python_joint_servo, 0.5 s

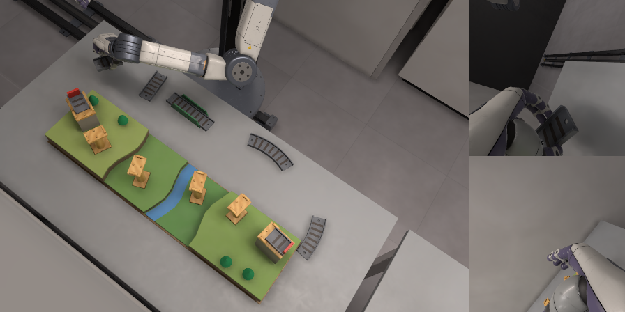R joints 40 40 -49 141 9 -61 148, 483 -15 1172, 37 93 -4, 91 -37 -21, 96, tips 15 -12 123, 21 106 124, 4 106 125, -13 107 122, -28 104 102. L joints 36 17 -45 92 69 -71 -70, 509 -36 878, 28 -20 -94, 33 94 -11, 39, tips 16 -19 124, 24 -74 125, 7 -74 125, -10 -41 57, -21 -41 51. Torso joints 737. Base. Camera 889 782 2033, -34 -24 -91, -70 71 8
right.servo_j([0.690, 0.704, -0.849, 2.465, 0.153, -1.063, 2.583])
right.gripper.move(0.096)
right.move_thumb(0.015, -0.012, 0.123)
right.move_index(0.021, 0.106, 0.124)
right.move_middle(0.004, 0.106, 0.125)
right.move_ring(-0.013, 0.107, 0.122)
right.move_little(-0.028, 0.104, 0.102)
left.servo_j([0.634, 0.300, -0.787, 1.612, 1.203, -1.239, -1.219])
left.gripper.move(0.039)
left.move_thumb(0.016, -0.019, 0.124)
left.move_index(0.024, -0.074, 0.125)
left.move_middle(0.007, -0.074, 0.125)
left.move_ring(-0.010, -0.041, 0.057)
left.move_little(-0.021, -0.041, 0.051)
torso.move(0.737)
base.move(0.000, 0.000, 0.000)

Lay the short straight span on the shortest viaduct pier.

right.servo_j([0.691, 0.703, -0.849, 2.465, 0.154, -1.065, 2.583])
left.servo_j([0.626, 0.340, -0.647, 1.725, 1.053, -1.197, -0.852])
left.gripper.move(0.024)
left.move_thumb(0.016, -0.031, 0.122)
left.move_index(0.023, -0.068, 0.124)
left.move_middle(0.007, -0.067, 0.123)
left.move_ring(-0.010, -0.043, 0.056)
